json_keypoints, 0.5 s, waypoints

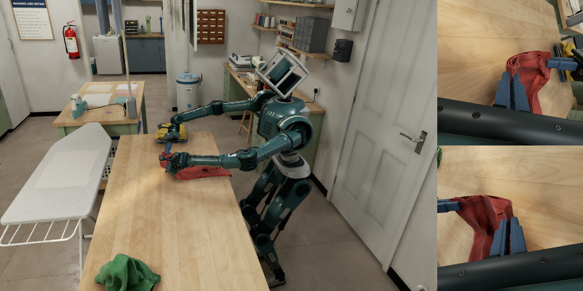R 667 -89 966, 34 64 -69, 48 -75 -46, 4. L 665 76 970, 35 -73 -58, -46 -68 57, 3. Base. Camera 675 1443 1790, -18 -87 -46, -98 19 2
{"right": {"points": [625.8, -165.9, 1048.0, 660.9, -79.7, 971.3, 672.6, -97.9, 960.1]}, "left": {"points": [623.1, 164.0, 1039.9, 660.0, 68.1, 976.9, 670.8, 83.9, 963.5]}, "base": [0.0, 0.0, 0.000]}

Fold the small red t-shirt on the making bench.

{"right": {"points": [595.2, -176.4, 1070.0, 623.9, -80.6, 1002.4, 643.0, -96.9, 992.8]}, "left": {"points": [594.9, 167.5, 1067.3, 625.4, 68.8, 1005.4, 639.5, 80.4, 997.2]}, "base": [0.2, 0.0, 0.000]}
